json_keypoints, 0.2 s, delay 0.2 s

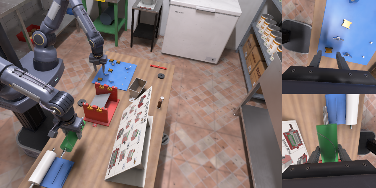R 555 -334 170, 0 0 -100, -100 -4 0, 51. L 428 210 83, 0 0 -100, 98 20 0, 44. Base. Camera 908 -680 933, -13 67 -73, 96 27 8
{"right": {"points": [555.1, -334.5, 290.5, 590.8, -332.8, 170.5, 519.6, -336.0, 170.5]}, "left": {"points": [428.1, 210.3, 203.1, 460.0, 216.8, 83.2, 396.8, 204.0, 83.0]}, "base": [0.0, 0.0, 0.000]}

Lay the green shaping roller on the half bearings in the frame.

{"right": {"points": [562.0, -282.4, 305.8, 593.0, -280.7, 185.8, 531.3, -283.5, 185.7]}, "left": {"points": [427.7, 210.2, 203.1, 459.8, 216.8, 83.3, 396.8, 203.9, 83.0]}}
